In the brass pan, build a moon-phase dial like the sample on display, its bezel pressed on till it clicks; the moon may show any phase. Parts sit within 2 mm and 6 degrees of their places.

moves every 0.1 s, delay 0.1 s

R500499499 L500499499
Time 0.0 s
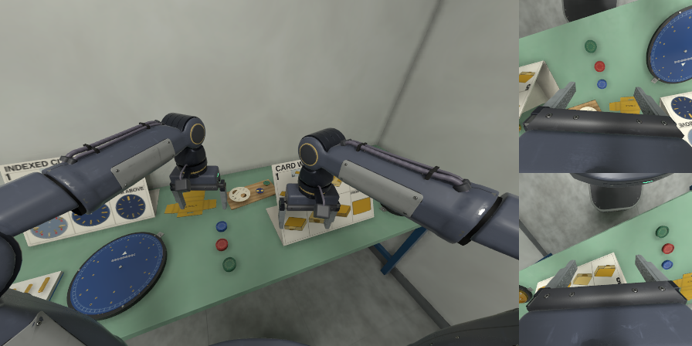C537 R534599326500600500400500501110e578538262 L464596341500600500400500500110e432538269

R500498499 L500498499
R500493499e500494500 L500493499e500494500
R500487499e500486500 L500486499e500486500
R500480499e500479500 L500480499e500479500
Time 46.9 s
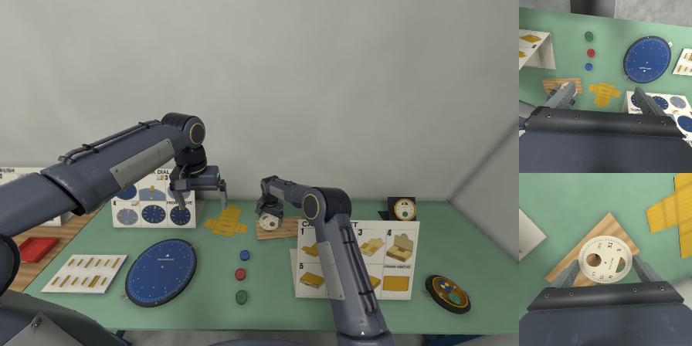C537 R516675390500600500414500551099e545580326 L464596340500600500400500500110e432538268

hold
R497493492501502500500
R492486482501504500500
R486479469500506500500
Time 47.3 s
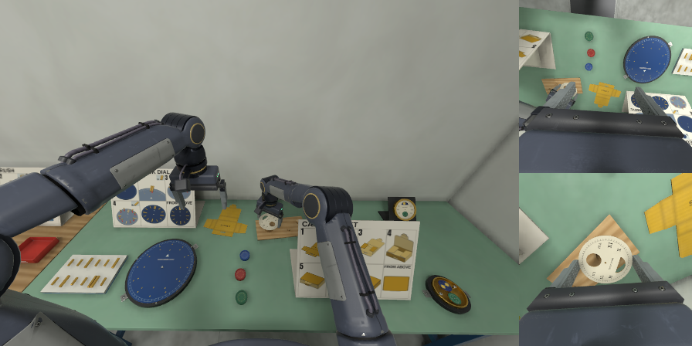C537 R515673387500600501415500553099e545576324 L464596340500600500400500500110e432538268

R482476458500508500500
R483475451500510500500e499463473
R487475447500510500500
R492475446499510500500
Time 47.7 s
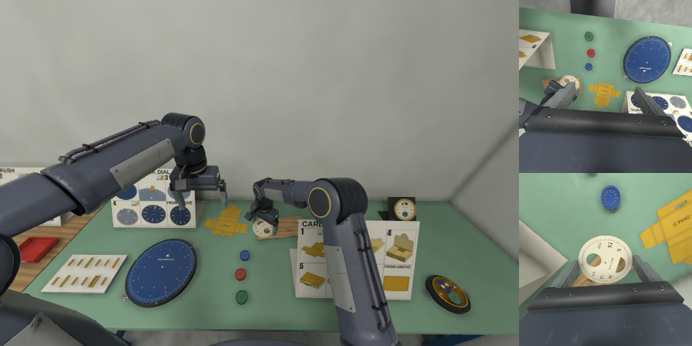C537 R508663369500600501423499563099e544561313 L464596340500600500400500500110e433538269

R496474445499510500500
R502474446499510500500
R509473445500510500500
R516474448499509500500
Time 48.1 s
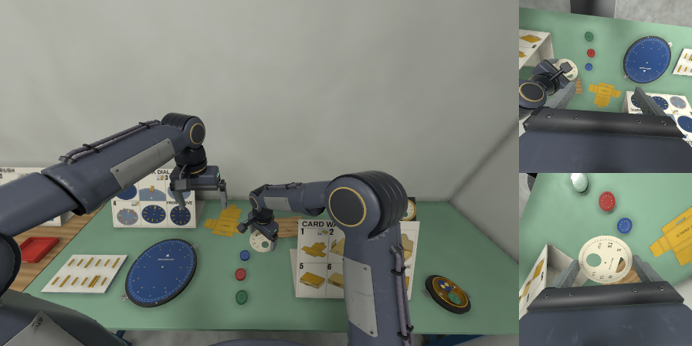C537 R508653346500600501433499574099e548547297 L464596341500600500400500500110e433538269

R522474451499509500500
R529476455499510500500
R536477458500510500500
R543482464500509500500
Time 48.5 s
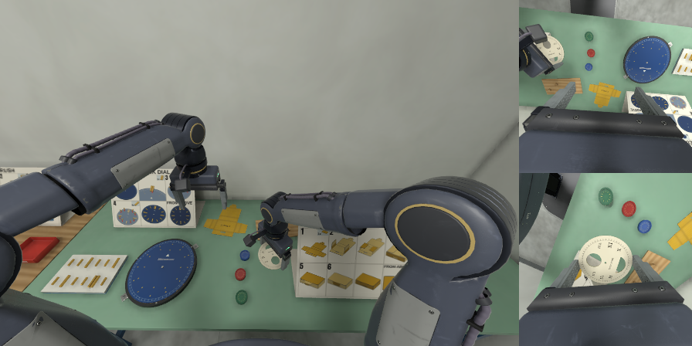C537 R519643328500600501443499582099e560538279 L464596341500600500400500500110e433538269

R550485469499510499500
R555491477499510499500
R558496484499510500500
R559501490500510500500
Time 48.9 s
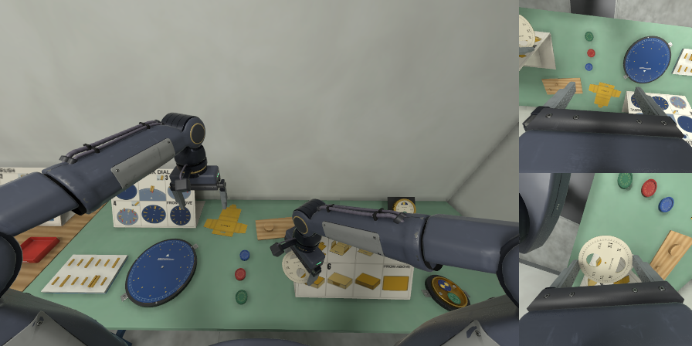C537 R540640318499600500455499589099e575537263 L464596341500600500400500500110e432538269

R559503494500510499500
R551503496500508499500
R544502498500507499500
R533501498500505499500
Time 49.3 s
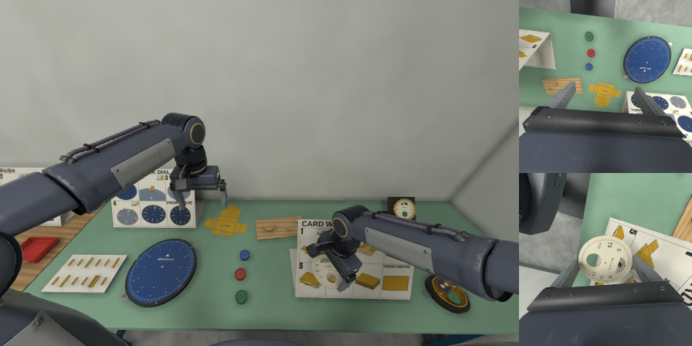C537 R561641316499600501467499594099e582538255 L464596341500600500400500500110e432538269

R521500499500503499500
R510499499
hold
hold
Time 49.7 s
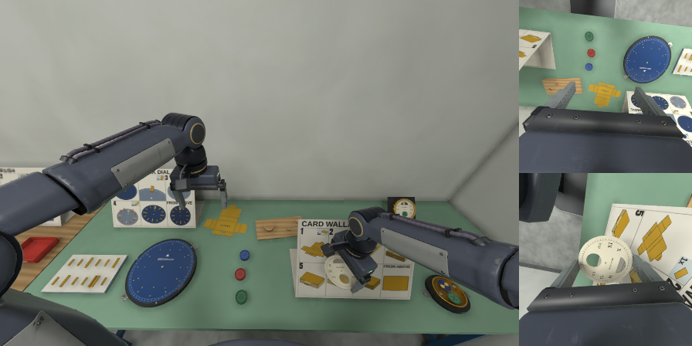C537 R567641316500600500469500595099e583538253 L464596341500600500400500500110e432538269

hold
hold
hold
R499499499
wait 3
B500498500
B500492500
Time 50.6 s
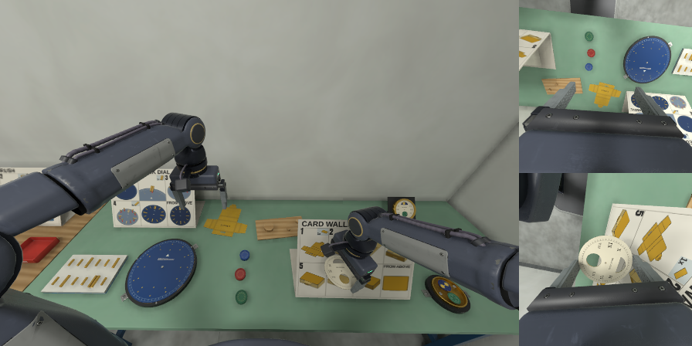C537 R567641316500600500469500595099e583538253 L464596341500600500400500500110e433538269

R500500499 B500483500
B500472500
B500463500
B500455500
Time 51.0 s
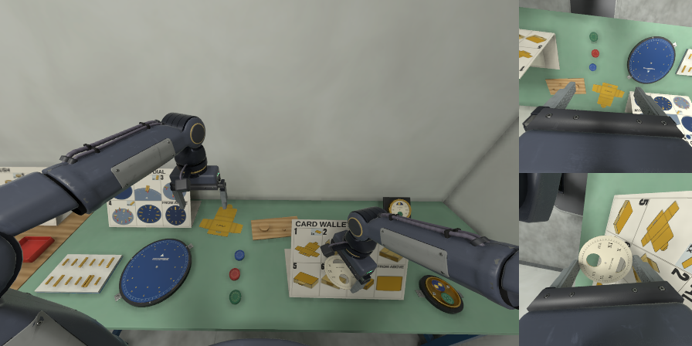C537 R567641316500600500469500595099e583538253 L464596341500600500400500500110e433538269

B500448500
B500442500
B499435500
B499432500
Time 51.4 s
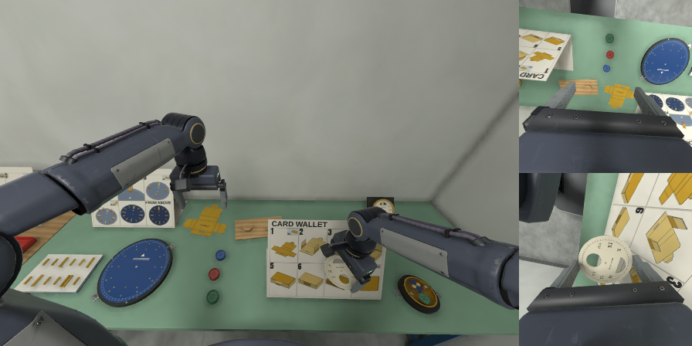C537 R567641316500600500469500595099e583538253 L464596341500600500400500500110e433538269

B499428500
B500428499
B500427499
B500426500
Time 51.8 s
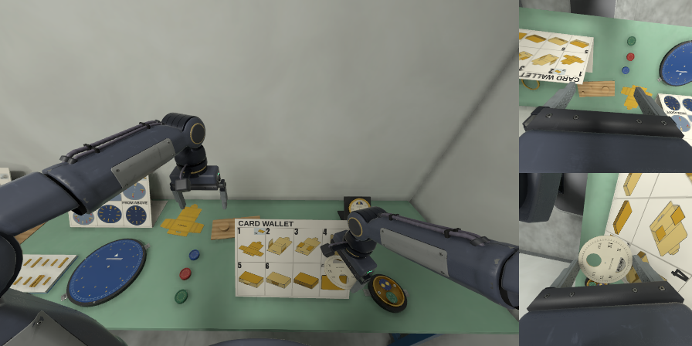C537 R567641316500600500469500595099e583538253 L464596341500600500400500500110e433538269

B500429500
B500434500
B499438500
B499443500
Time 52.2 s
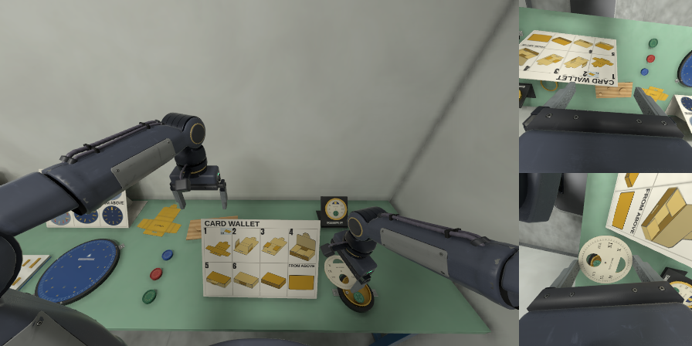C537 R567641316500600500469500595099e582538253 L464596341500600500400500500110e432538269

B500450499
B500458499
R498499500 B500467500
B500476501
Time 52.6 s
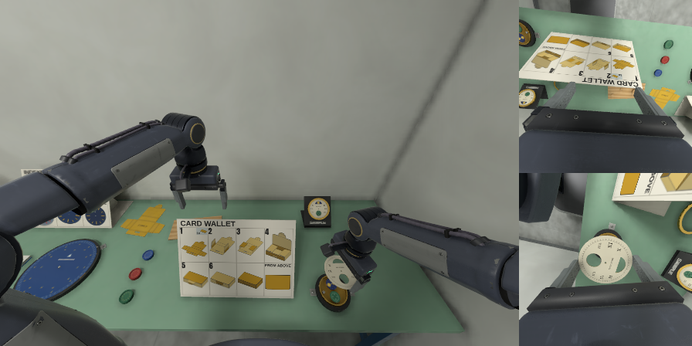C537 R566641316500600500469500595099e582538253 L463596341499600500400499500110e431538269

B500486500
hold
hold
hold
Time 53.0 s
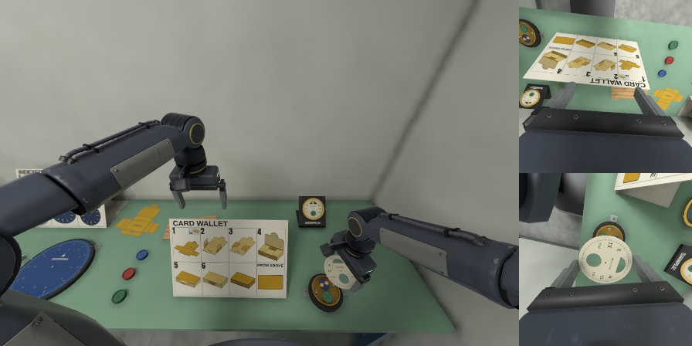C537 R567641316500600500469500595099e582538253 L463596341500600500400500500110e432538269

hold
hold
R500509500
R499522501
